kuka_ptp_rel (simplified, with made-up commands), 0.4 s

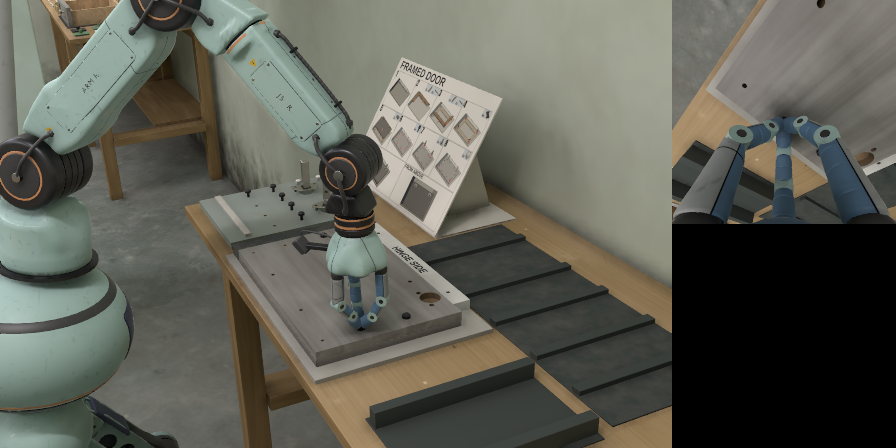R joints 41 32 101 9 40 -62, 367 -333 41, 0 -1 -100, 97 26 0, 0, tips 0 -7 147, 6 3 147, -6 3 147. Torso joints 255. Base. Camera -71 -1340 699, 34 84 -41, 92 -40 -5

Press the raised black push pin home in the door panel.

PTP_REL {A1 -0.05, A2 0.73, A3 -0.04, A4 0.12, A5 -0.65, A6 -0.11}
